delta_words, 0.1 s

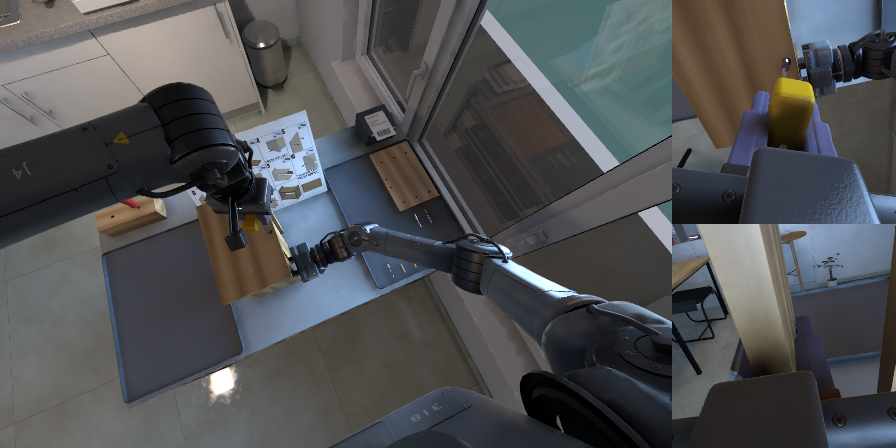R -174 774 121, -92 0 -39, -39 0 92, 20. L -158 535 201, 0 100 0, 100 0 -3, 26. Base. Camera 965, 0 94 33, 100 0 0

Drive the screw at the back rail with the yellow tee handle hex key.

R near 1 tipaway 0 close 20 L away 1 ccw 1 close 26 B500500500
